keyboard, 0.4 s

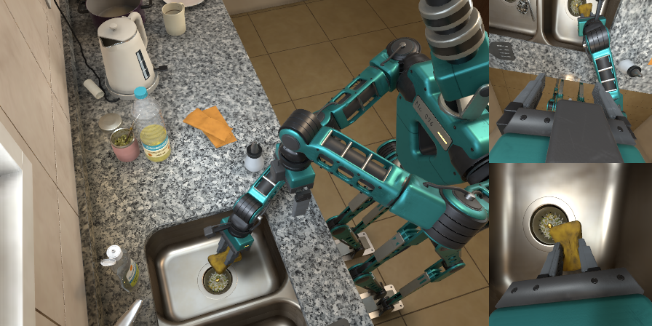R -63 1139 476, -31 93 -21, -54 1 84, 32. L 94 793 479, 0 100 0, -29 0 96, 94. Camera 1929, -1 82 57, 100 1 0

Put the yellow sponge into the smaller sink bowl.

R> d1 x2
